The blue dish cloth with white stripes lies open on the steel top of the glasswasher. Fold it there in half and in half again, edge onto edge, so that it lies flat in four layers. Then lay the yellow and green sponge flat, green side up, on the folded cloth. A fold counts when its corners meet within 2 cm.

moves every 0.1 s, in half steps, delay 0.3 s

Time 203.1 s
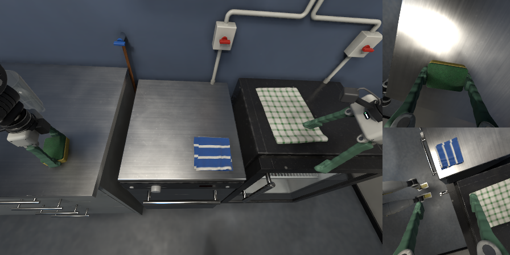C557 R594605305474597504515500599124e684514282 L394646316500600500475500597090e406543249

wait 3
L500484500500502500500
L502468500
L508460500500502500500
L514460500500502500500
L524462500500504500500
L534468500
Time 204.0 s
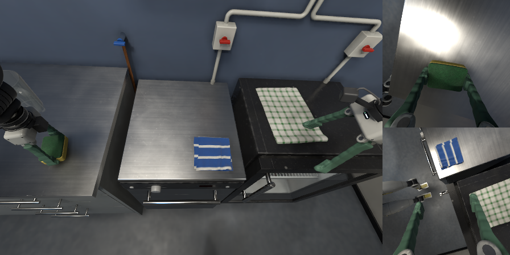C557 R594605305474597503515501599124e684514282 L394642316500600500475500597088e406541248

L544476503500502500500
L552482501498502500500e504484502
L558486501498504500500
L562488503
L566492505500502498500
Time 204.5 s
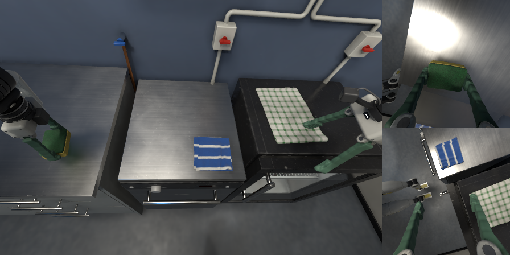C557 R594605305474597503515501599124e684514282 L402633316500600501478499598088e406538246

L566496505500504498500
L568498505
L572500505e516488522
L576502507500502498500
L576502507500504498500
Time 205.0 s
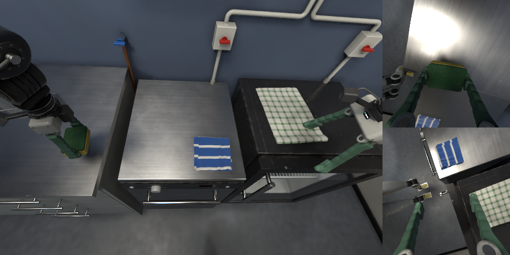C557 R594605305474597503515501599124e684514282 L420630317499600501481499598088e407535249

L578502505500504500500
L582504505500504500500
L584504507e530490538
L584506507498502498500e534488540
L584508507500504498500e534494540
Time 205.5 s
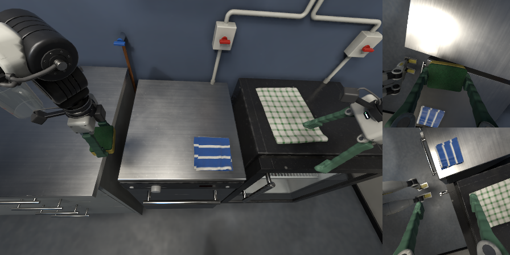C557 R594604305474597504515500599124e684514282 L440631319499600501484499599088e412533256

L582508503500504498500e534498538
L582506505e539496540
L580510501498502498500e543500543
L580508505500504498500e543500541
L580512505e545502541
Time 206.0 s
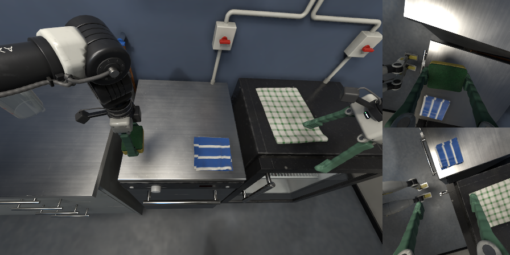C557 R594604305474597504515500599124e684514282 L464632321499600501486499599088e421531268

L580514505500504500500
L580514505
L578516505500502498500
L576518505500502498500
L574518505500504500500e556504535
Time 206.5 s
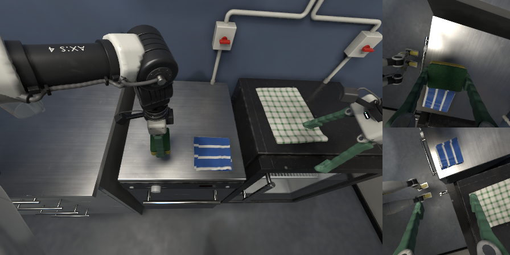C557 R594604305474597504515500599124e684514282 L486635322499600500489500599088e435531280

Re498494498 L570518505e558504531
L566518505502502500500e550510529
L566520505502504498500e550514525
L562526503e550518525
L560526505500502500500
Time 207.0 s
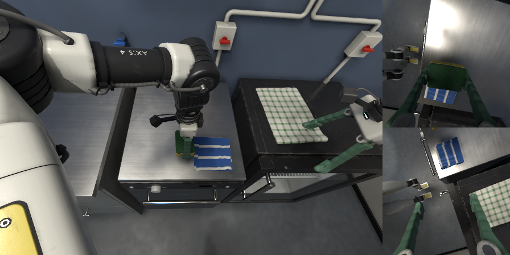C557 R594605305474597503515501599124e684514282 L505640323499600500492500600088e450534290

L558526505500504500500
L552530501
L542530503502502498500
L532532502
L518520502500502500500
